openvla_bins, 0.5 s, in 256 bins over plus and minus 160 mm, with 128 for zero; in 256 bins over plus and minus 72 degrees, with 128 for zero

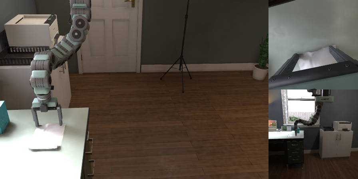R -447 177 1294, -2 87 49, 100 -3 9, 110. Base. Camera 1565, 2 -87 -49

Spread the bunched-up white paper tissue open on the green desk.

127 132 131 128 128 128 255 128 128 128
